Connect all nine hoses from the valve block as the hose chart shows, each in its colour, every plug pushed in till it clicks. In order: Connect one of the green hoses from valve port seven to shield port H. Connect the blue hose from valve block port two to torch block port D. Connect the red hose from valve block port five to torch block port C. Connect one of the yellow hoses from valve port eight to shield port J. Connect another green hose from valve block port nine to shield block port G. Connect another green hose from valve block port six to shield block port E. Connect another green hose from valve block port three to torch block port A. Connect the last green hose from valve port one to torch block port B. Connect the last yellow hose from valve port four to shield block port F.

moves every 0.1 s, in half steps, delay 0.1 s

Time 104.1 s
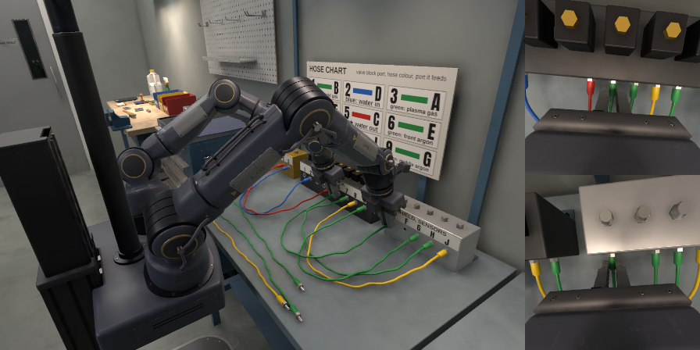C525 R587634441530594517549500413012e519534389 L559634491528594517550500414012e473543493

hold
hold
R496496499 L496496501
R485480494 L486478496
R475460489500504500500 L474456492500498500500
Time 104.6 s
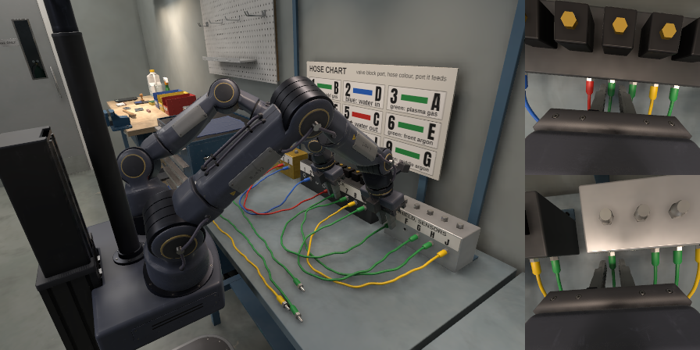C525 R586634441530594517549500413022e519534388 L559634491529594517550500414022e472543493

R466450482499516498500 L453440499502486499500
R460456475500528500500e463460496 L435442513500474500500
R455466473500536500500e459460497 L418456534500468500500
R451474468500538500500 L405476551500464500500
R449486467500536500500 L401494558500464500500
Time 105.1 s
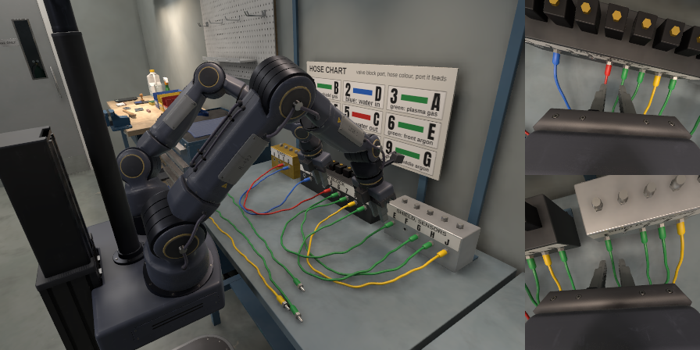C525 R577623435533594511530500405022e507521386 L544621494526594522565500424022e459527494

R446492463500536500500 L400502561500466500500e448464520
R446500463498536501500 L403506564500466500500
R444502464498538501500 L403504568500464500500
R445504468500538500500 L405502563501466502500
R445504468500536500500 L402502560501466502500
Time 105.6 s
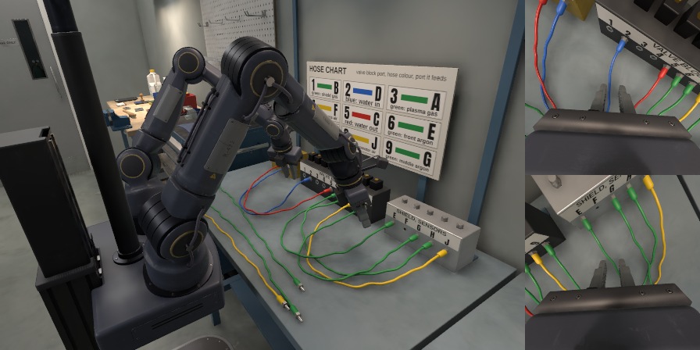C525 R563622426535594499497500400022e497514388 L518622512518594529586499449022e444517498

R442506467500536500500 L398502560500464500500
R440506467500538500500 L396504562500464500500
R440508467500538500500 L398506562501464502500
R440508467500538500500 L400506561501464502500
R442506465498536501500 L403506556500466500500
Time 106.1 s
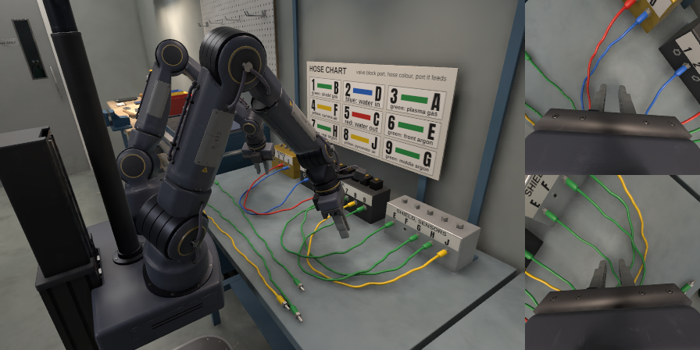C525 R548624417533594488464500407022e489510390 L492623528507594533598500479022e432512500

R442504465499536503500 L400508555500466500500
R444504464501536502500 L400506553500464500500
R444506466500538500500 L401504552500464500500
R442508467500536500500 L410504551500466500500
R442508467500536500500 L414508552501468502500e472502518
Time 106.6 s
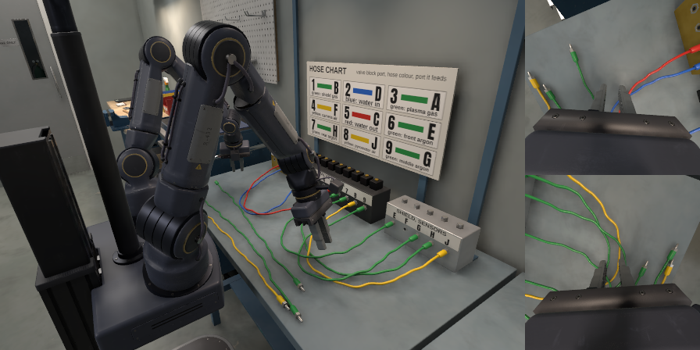C525 R533626408526594478435500424022e483507389 L467625543497594534599499511022e421510503

R442512465500538500500 L417510549501470502500
R442520467500538500500 L422514545500472500500
R451528472500534500500 L439524537500476500500
R459534480500532500500 L453536529500478500500
R475536489501524502500 L473538515501486502500
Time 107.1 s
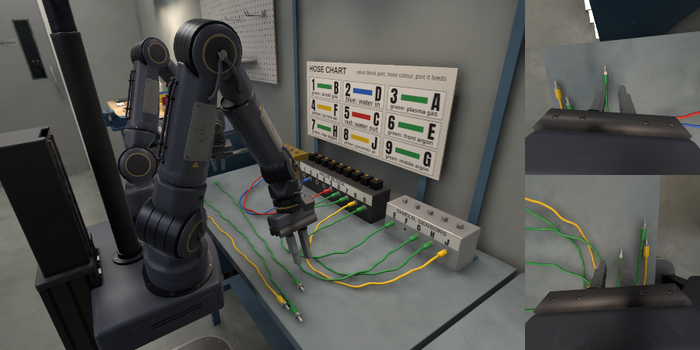C525 R519631400518594471414501449022e482507393 L448630555488594531593500536022e419512508

R487534494501516502500 L485532505501490502500
R494520496500508500500 L495518497
L497506497
R497498499500500500500
hold
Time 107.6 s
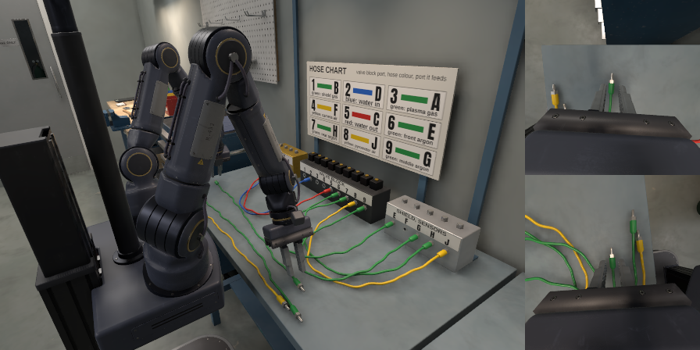C525 R516637399515594469409500458022e484509399 L445636556485594531591501542022e423514510

hold
R499500498
hold
L501498497
hold
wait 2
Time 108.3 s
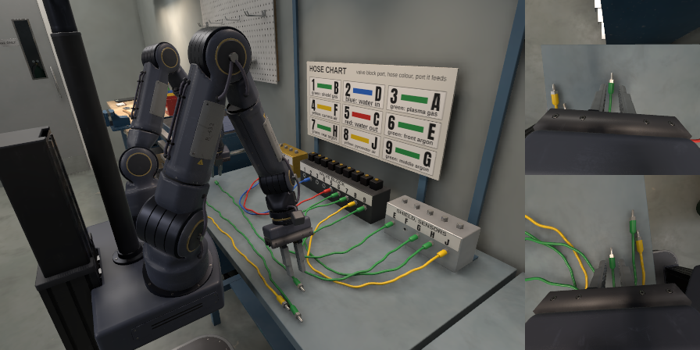C525 R516637399514594469409500458022e485509399 L445636556485594531591501541022e424514510

R500514500500502500500 L499512496501498497500
R500528500 L498526494501494497500
R500534500500502500500e525520536 L498532494500494500500
R500528500 L497530497
R499522498 L497524497500498500500
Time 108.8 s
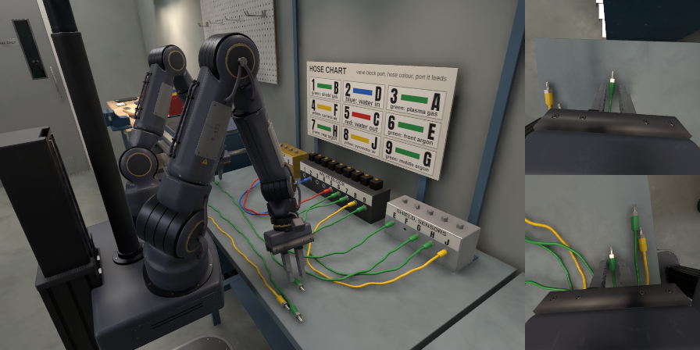C525 R517643400514594468409500459022e489513406 L445642555485594530590500544022e430517511

R499514498 L497518497
R499508498 L499510498
R499506498 L499508498
R499504498 L500506500
R499504498 L497506499
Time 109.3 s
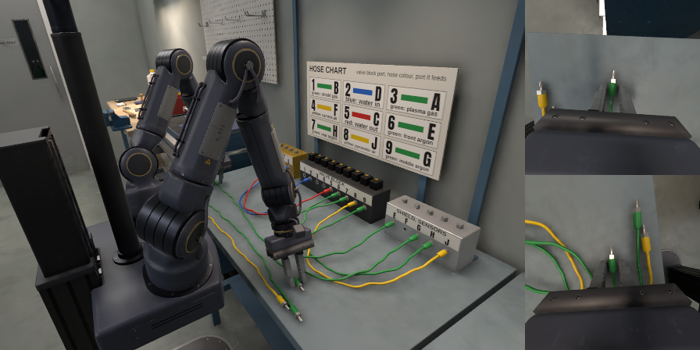C525 R517646400514594469409500459022e490515409 L445645555485594530589500545022e433519512

hold
hold
R499504498500500500478 L497504499500500500478
hold
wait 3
R501504497
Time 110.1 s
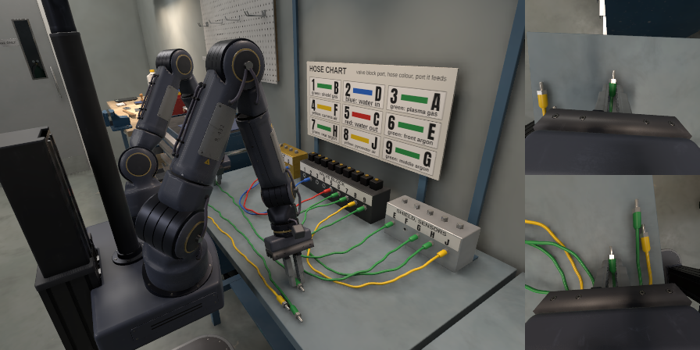C525 R517646400514594468409500459012e490515409 L445645555485594530589500545012e433519512

hold
hold
hold
hold
R508480504 L508484504
R518456511 L517464507
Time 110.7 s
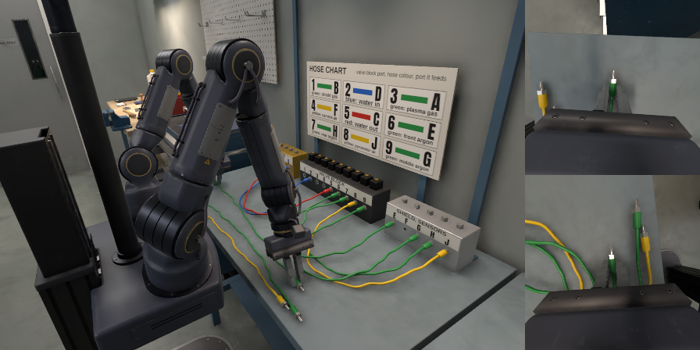C525 R517645400514594468409500459012e490514407 L445645555485594530589500545012e432519512

R535440524 L525446513
R554438535500498500500 L534440518500502500500
R568450547500486500500 L542448524500510500500
R575466553500474500500 L544462525500520500500
R574478557500466500500 L544476523500528500500
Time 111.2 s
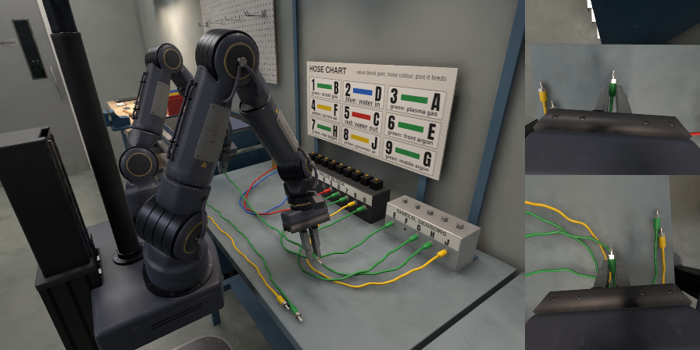C525 R532631410516594470413500451012e489511398 L455632561487594531593500538012e425515511

R573482560499462498500 L543482521502532499500
R573482562501460497500 L541486520502534499500
R573482562502460499500 L537488521500534500500
R578482562502460499500 L539490523500534500500
R579482564500460500500 L540490525500536500500
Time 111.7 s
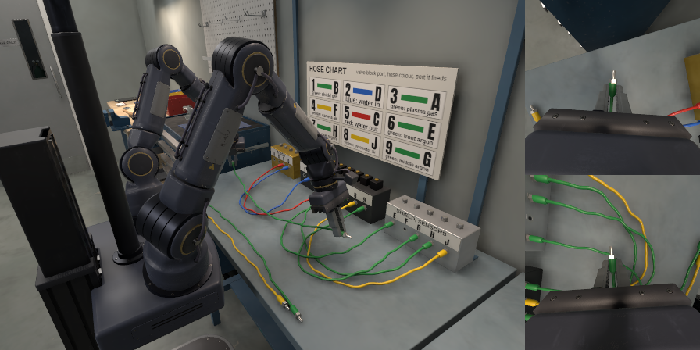C525 R551627425525594477433500426012e494515401 L465629566496594534599500511012e425516512

R568482570499462498500 L539490521500534500500
R555482581501462497500 L538490519499534498500
R531482591502460499500e524524521 L538488519501534497500
R507482595500460500500e516520522 L537486521502534499500
R481486595500462500500 L537484521500534500500
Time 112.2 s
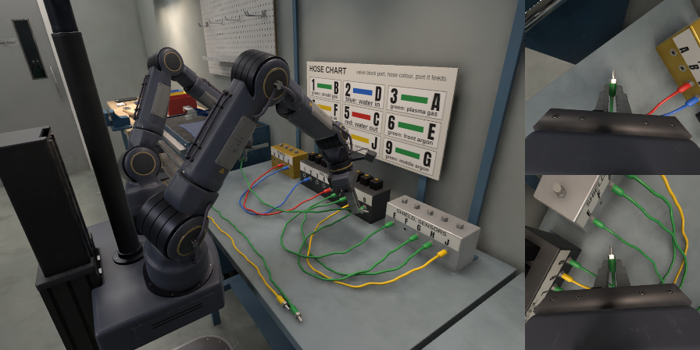C525 R565622449532594488467499406012e503522407 L477626573508594533597500477012e424519518

R464492594502462499500 L537486523500534500500
R455496593502460499500 L535486524500534500500
R454496589502460499500 L535488524500536500500
R453498587500460500500 L530486528499536498500
R453500585500462500500 L525490532500534500500
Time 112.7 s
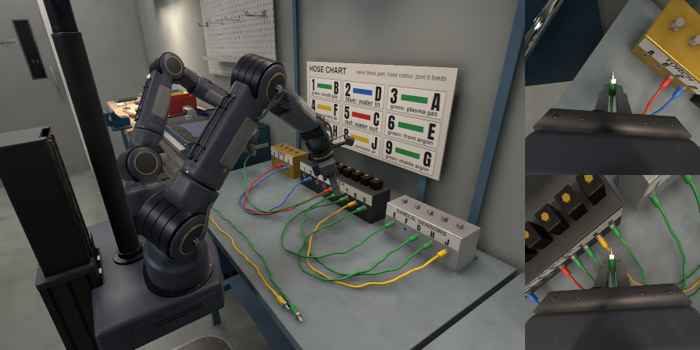C525 R554621474535594501502500400012e501524415 L487623579518594529585500447012e422524524

R451506588500462500500 L520496533502534499500
R454512589502462499500 L515504531502534499500
R456520589502460499500 L516516518500534500500
R462524582500462500500 L524526502500534500500
R470530575500466500500 L528530490502534499500
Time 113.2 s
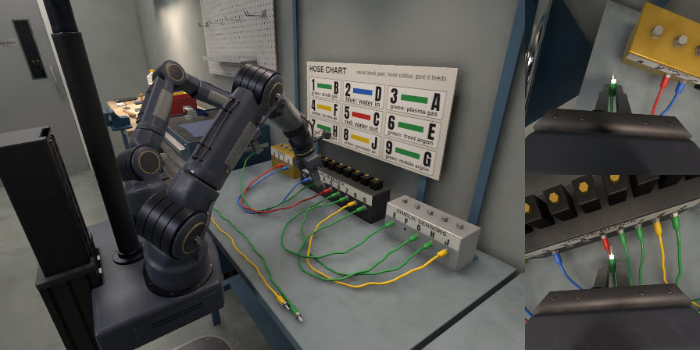C525 R543625498533594512537499407012e500531426 L492626586526594522565500424012e421531532

R474536568503470501500 L527530485502532499500
R480534553503484501500 L523528480500522500500
R485530543502494499500e505540534 L522526478500514500500
R488522534 L519522481
R492518522500500500500 L516518486
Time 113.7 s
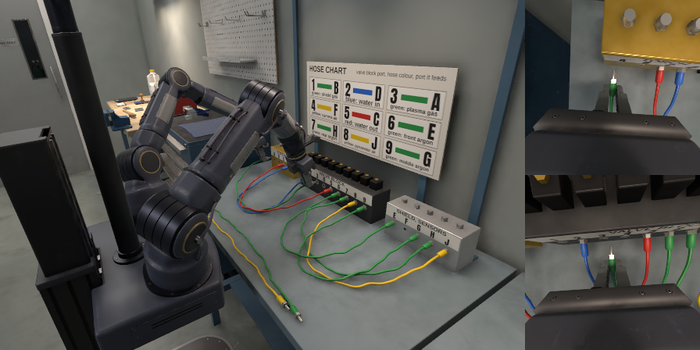C525 R538634512530594517550500413012e501541436 L499633582529594517550500413012e424537536

R495508510
L503500495
hold
hold
R499498498
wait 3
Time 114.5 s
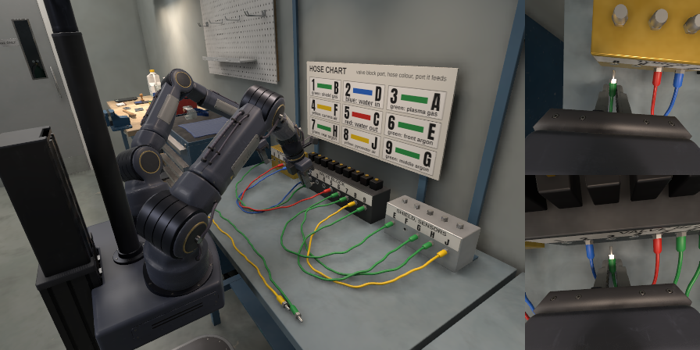C525 R538635514530594517549500413012e501543437 L500635581529594517550500413012e425537536

hold
R506498500 L503498501
R513496502 L506498504
R514498504 L510498505
R514498504 L510496505
R513498502 L510496505
R513496502 L510498505
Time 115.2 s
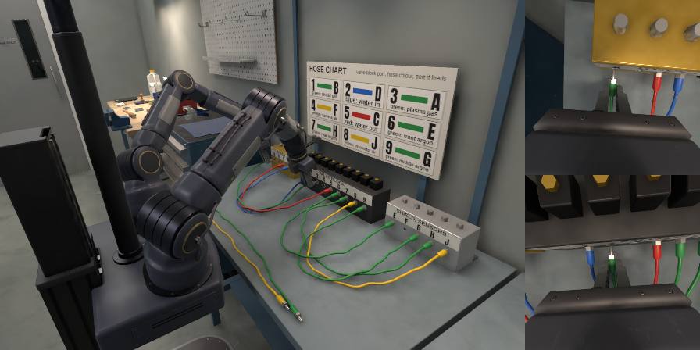C525 R541635515530594517549500413012e502545438 L502635582529594517550500413012e427539536

hold
L503496501
hold
hold
R513496502 L510496505e503514508
R522496508 L518496509e510520509
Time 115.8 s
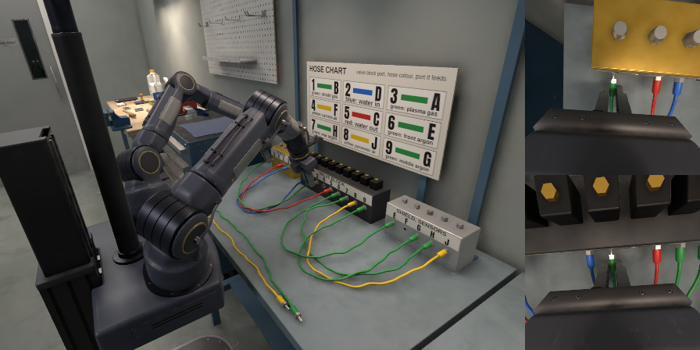C525 R542635516529594517550500413012e503546438 L503635583529594517550500413012e428540537

R524496509 L521496512
R524496509 L521496512
R524496509 L521496512
R521496506 L515496508
R518496504 L511496507
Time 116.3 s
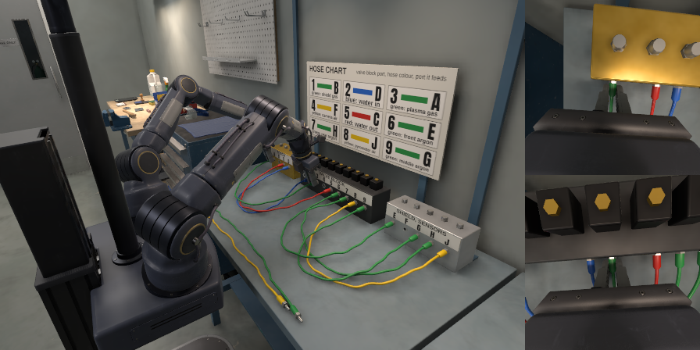C525 R544635517528595516550500413012e504550440 L505635584528595516550500413012e430544538

R513496500 L506494504503500495500
R506498498 L500494500
R503498497 L497496497
R501496496
hold
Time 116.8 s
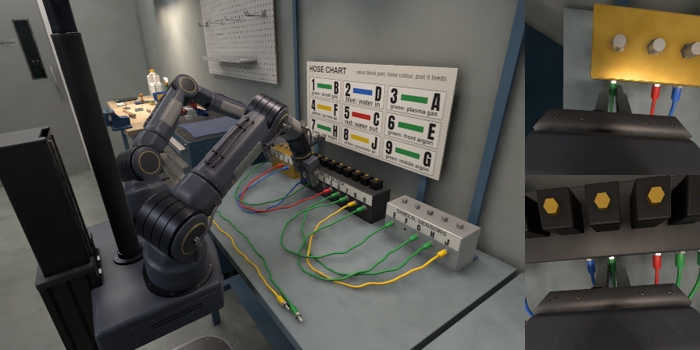C525 R544635517529594516550500413012e504548439 L505635584529594516550500413012e429542538

hold
R503496497501500497514 L499496498502500499514
R503496497501500497510 L499496498502500499510
hold
hold
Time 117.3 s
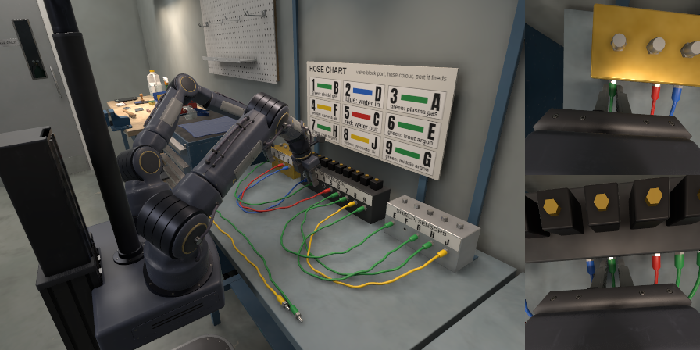C525 R545635517530594517550500413026e504547439 L505635584529594517550500413013e429542538

hold
hold
R497496497 L497494497
R490478491500502500500 L489478491
R484456482500504500500 L480458485500496500500
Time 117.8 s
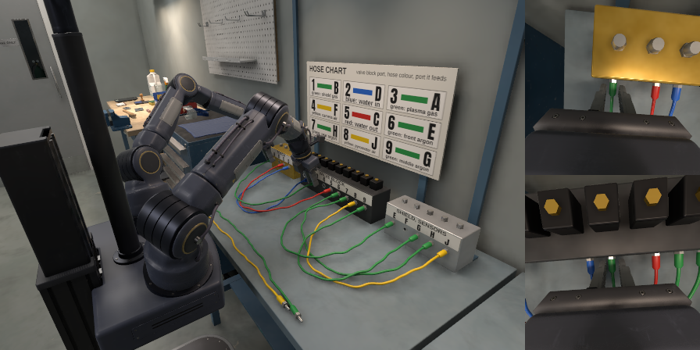C525 R544633517530594517549500413022e503546438 L505633584529594517550500413022e427540537

R477440463500516500500 L471448478500484500500
R474438441500528500500 L463446472500472500500
R471456415500536500500 L458456468500466500500
R471480394500538500500 L452468463500464500500
R476498384500538500500 L446484459500464500500
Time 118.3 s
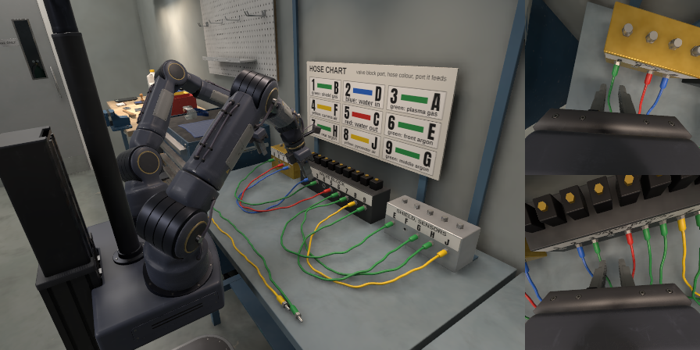C525 R537622500534594509527500404022e496529428 L495622577525594524569500427022e422527527

R480504384501538502500 L444494458500464500500
R480506384501538502500 L443502456498464501500
R478506385498538501500e483462455 L447504455498464501500
R479508387498538501500 L447504456500464500500
R480508384498540501500 L445504455500464500500
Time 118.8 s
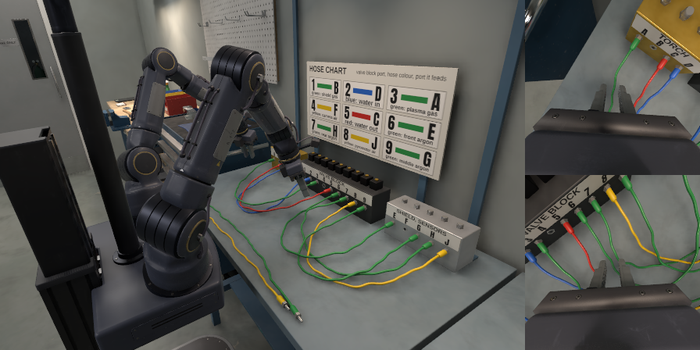C525 R532623473535594499496500400022e491519417 L482622568517594529587500451022e419519519

R480504382500540500500 L443504456501464502500
R476500386500538500500 L442502458501464502500
R478498389498536501500 L444504458500464500500
R477500387498538501500 L443508456500464500500
R478502389500538500500 L446508457500466500500e484490482
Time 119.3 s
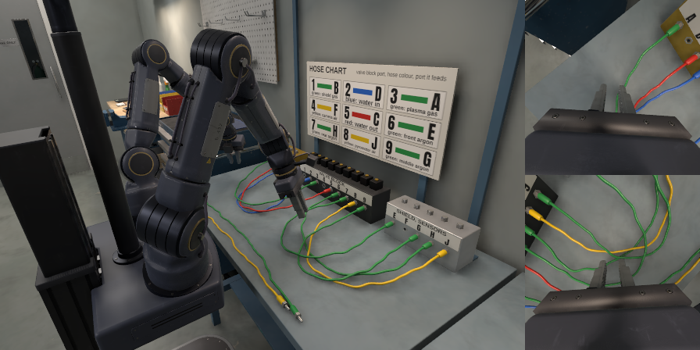C525 R525624440531594486458500409022e484510402 L465624556505594534599500485022e415512508

R478504389500538500500 L446506457500466500500
R478504389498538501500 L443504456498464501500
R478504391498538501500 L442502454498464501500
R478502389500538500500 L442504454500464500500
R477502387500538500500 L442504454500464500500
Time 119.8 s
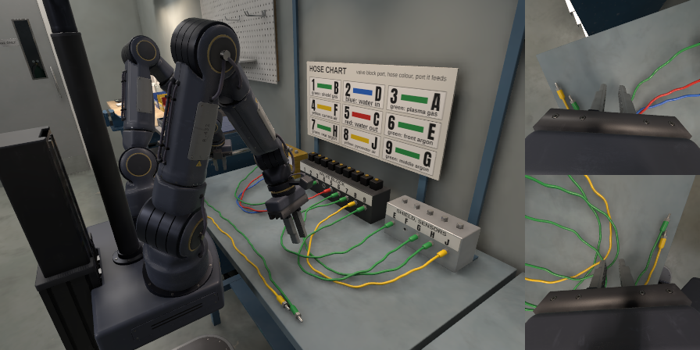C525 R520625411525594476430500429022e479506388 L450625545495594533599500517022e409509504

R477504387500538500500 L444504453500464500500
R478506389498536501500 L446508453501462502500
R480510401498534501500 L446512453501464502500
R482516415498530501500 L447518456500464500500
R483526432500526500500 L454526463499466498500
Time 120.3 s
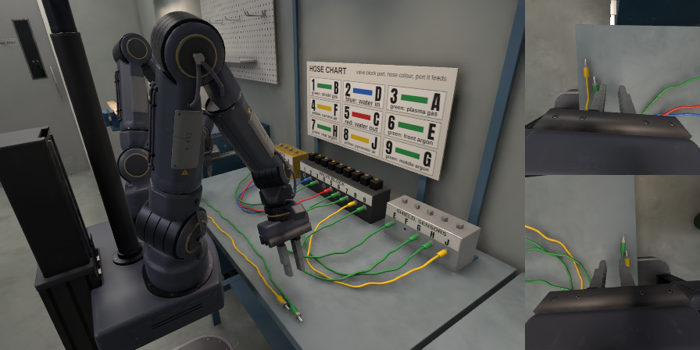C525 R514628384515594470411500455022e476505374 L436628533484594530587500548022e405508501

R487532449500522500500 L465532472498472501500
R492538469498516501500 L478534480498478501500
R497536484498510501500 L490530491500486500500
R498524494 L494518496500492500500
hold
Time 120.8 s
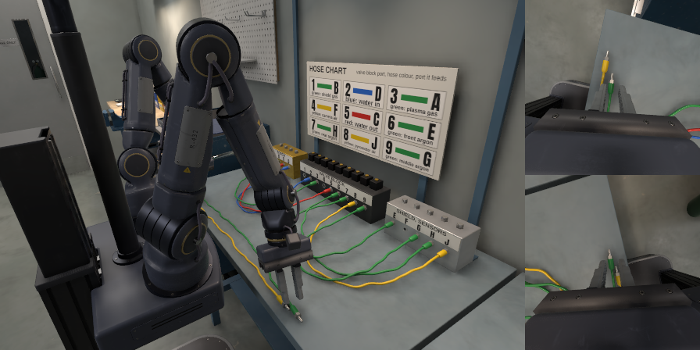C525 R512636377511594467406499466022e482507381 L431636529479594526578500563022e412509503

hold
hold
hold
hold
R499500498 L498500501
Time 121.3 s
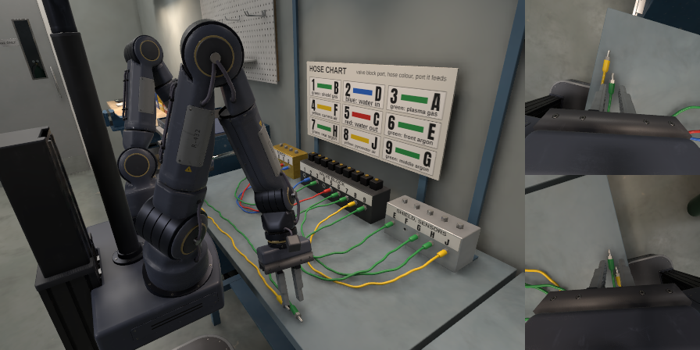C525 R512637377511594467406499466022e484507383 L431636528479594526577500563022e413509504

R501500497
hold
hold
hold
R504514494501496497500 L502504499494502508500
R510530492501492497500 L503510501488502515500
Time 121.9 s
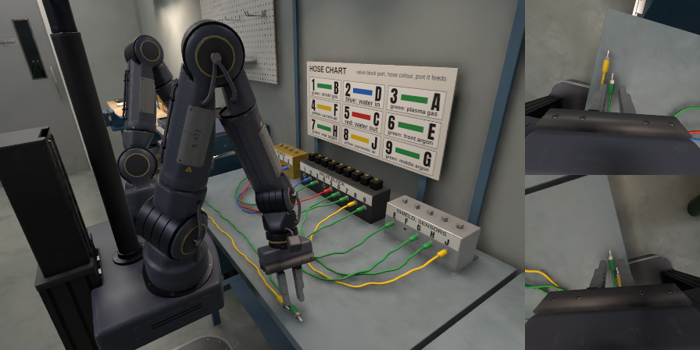C525 R513637377511594468406500466022e485508385 L430636529478594526578501563022e415510504

R506536494500492500500 L504514501485502518500
R501532497e537522553 L502514499485502520500
R497524499500498500500e527520544 L501514496485504520500
R501518502e520516533 L498514494487502517500
R516510509 L497516497489502512500
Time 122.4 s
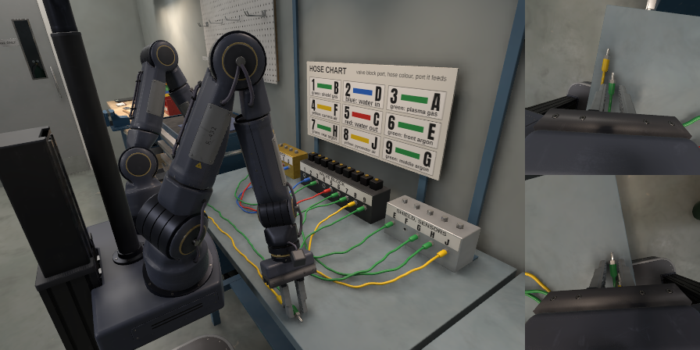C525 R514645376513594468408500462022e493512396 L431640529464592515577520560022e424514509

R528502516 L497518499
R523502513 L497516497
R506502504 L499510496500500500500
R497502509 L499508496
R495502516 L499506498
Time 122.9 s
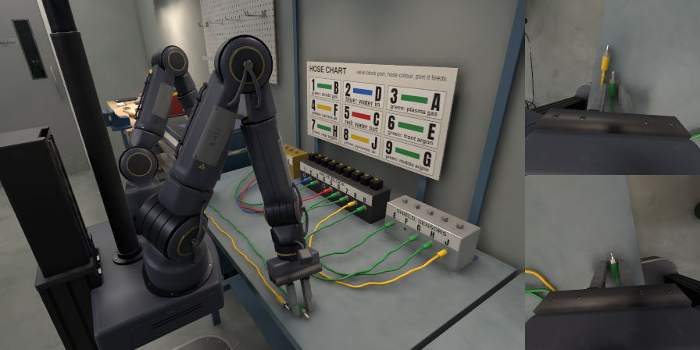C525 R518646378513594468408500462022e495514396 L431644528459590511577528558022e430518512

R495504516 L500504500
R495506510 L500506500
R496506506502498499478 L500506500500500500479
hold
R496508506503500501500
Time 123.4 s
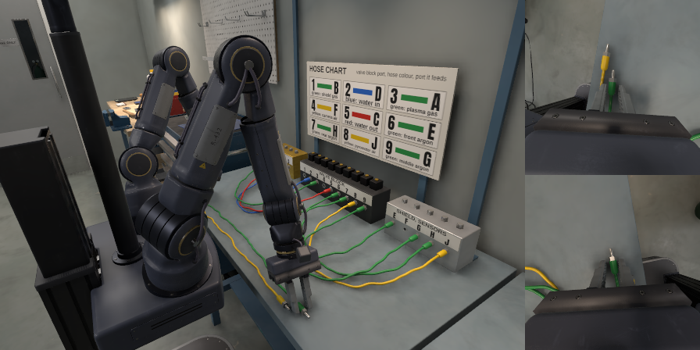C525 R518646380514593467408500461022e494514398 L431644528458590512576528558021e431518512

hold
hold
hold
hold
hold
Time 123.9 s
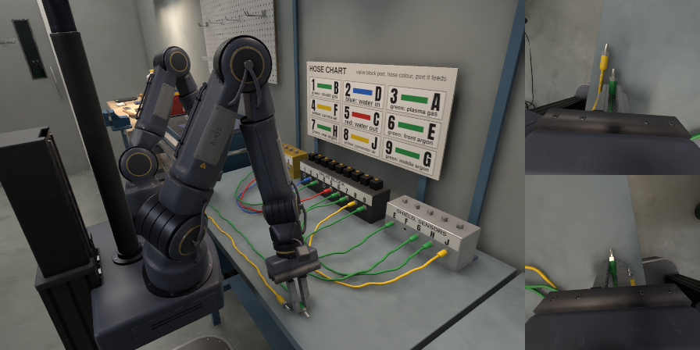C525 R517646380514593467408500462013e494514398 L431644528459590512576527558012e431518512

R497508503503500501514 L495504497500500500514
R497508503503500501506 L495504497500500500507
hold
hold
hold
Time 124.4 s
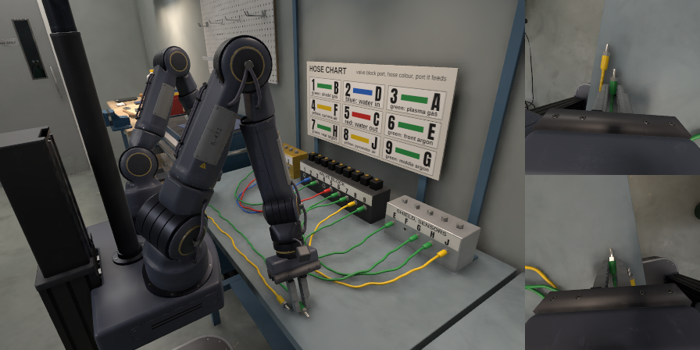C525 R518646380514594468408500461018e495514398 L430644527458590512576528558024e431518512

L504508505
R495506504 L499504504
R492502509 L496502508
L495502510
R492506507 L494506508
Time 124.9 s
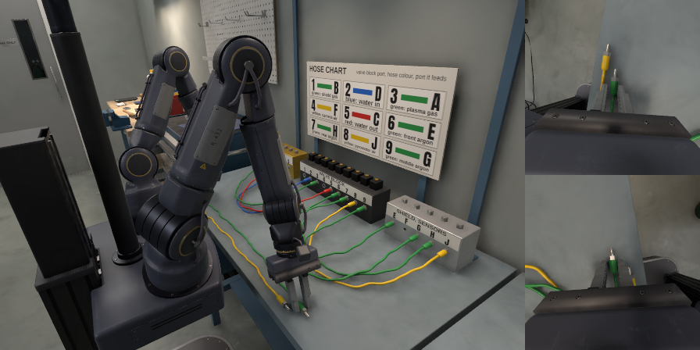C525 R517646381513594468408500462019e494514398 L431644528459590511577528558019e430518512

L493506504
R491506505502500499481 L493506504500500500482
hold
R493506504503500501500
hold
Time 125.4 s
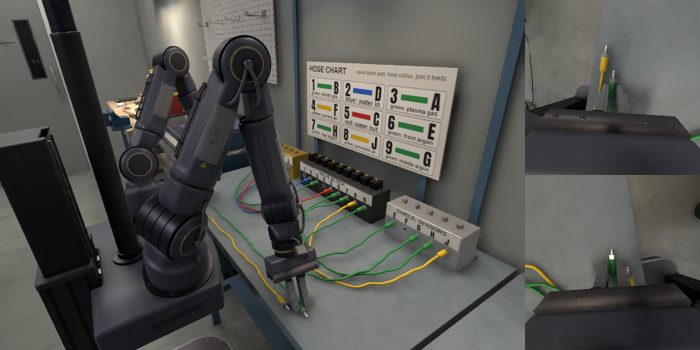C525 R517646381514593467408500462012e494514399 L431644529459591511577527558012e430518512

hold
hold
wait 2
R503484509 L499484503
R511458515 L506464504
R523434520 L518442509
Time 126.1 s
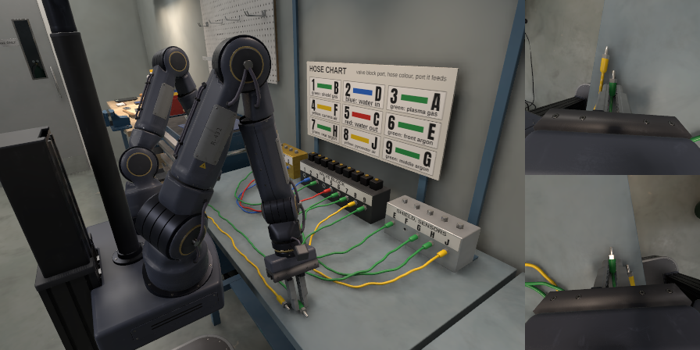C525 R518644382513594468408500462012e491511392 L431642530459590511577528558012e427516511

R536430532 L528438516
R558442548500494500500 L547446528500502500500
R575464559500486500500 L556462534500508500500
R585480564498478501500 L553478533499518498500
R587484566500470500500 L546488529500526494500
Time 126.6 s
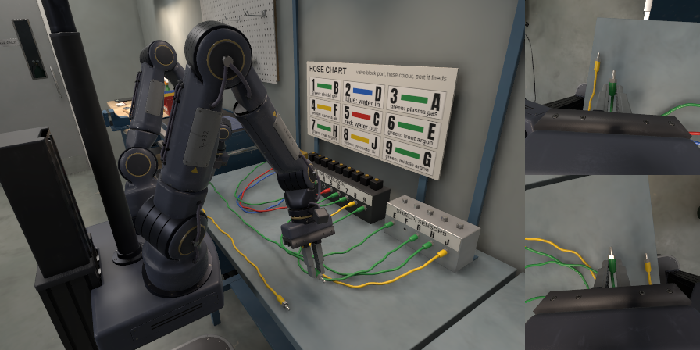C525 R530630392515594469410500457012e487509385 L440630535459591512578527556012e423513509

R587484570502466499500 L543492528500532494500
R586484573501466497500 L544492525500534494500
R584486573499468498500 L547494526500532494500
R586488573500466500500 L547496526497532492500
R583490571502466499500 L547496526498532494500
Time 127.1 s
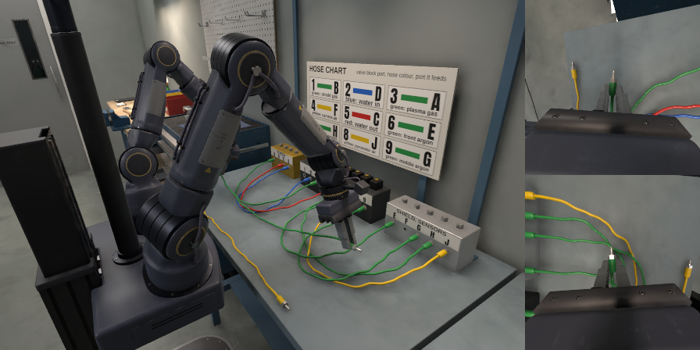C525 R553626411523594474425500433012e496514394 L453628542469593521592524532012e425514509

R582488574501466497500 L547494528500532494500e503508514
R568484583501468497500 L549492526500532494500
R544482593500468500500 L546492525499532492500
R509486602500466500500e515522533 L546492525499534492500
R476492605500466500500e503514533 L544492525500532494500
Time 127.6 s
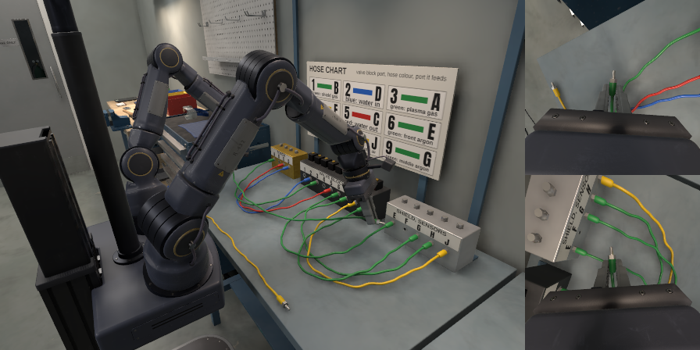C525 R573622435530594483451499413012e506523403 L468626550483594528598518501012e425516512

R455496604501466497500 L545494527500532494500
R446498603501466497500 L547496526498532494500
R443498599500466500500 L549496526498532494500
R446496596501468502500 L549496526500532494500
R447496594501468502500 L547494526500532494500
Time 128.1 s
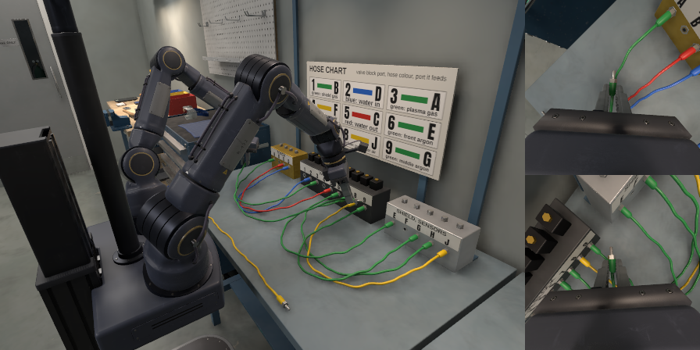C525 R561622463534594493481500402012e502524413 L481625557496595530595513471012e427519516

R448494591502468499500 L543492528499532492500
R446498592502468499500 L542492530499532492500
R444500597502466499500 L541492533500532494500
R443500595500466500500 L537490536498532494500
R444498597500466500500e496528544 L530488540498534494500
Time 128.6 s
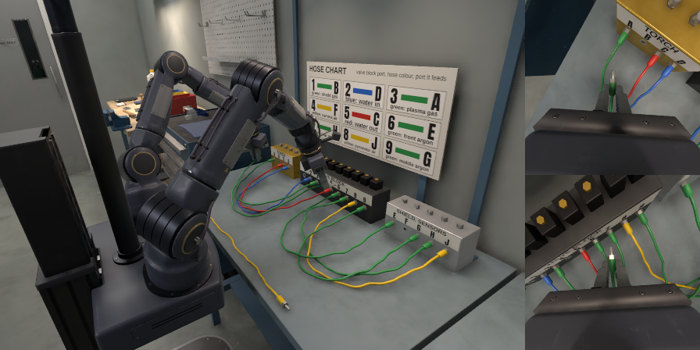C525 R549621486535594503507500400012e500527422 L491624565509595529585508447012e427523521

R448502596500468500500 L514490542500532494500
R450512597500468500500 L503496541500532494500
R455524593502468499500 L506510532500532494500
R461532585502470499500 L516526518500532494500
R469536572502476499500 L527536499500532494500
